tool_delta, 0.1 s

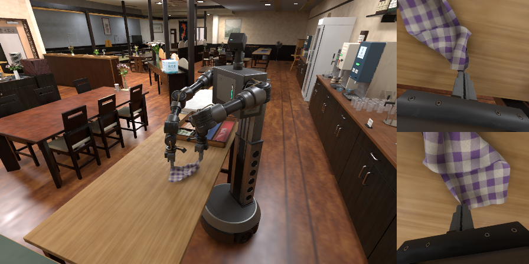R -170 800 1075, 0 100 0, 7 0 -100, 2. L 22 747 1097, 0 100 0, 40 0 92, 2. Base. Camera 841, 0 45 89, 100 0 0

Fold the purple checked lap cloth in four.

R500501497500500500498 L500500500500500500504 B500500500
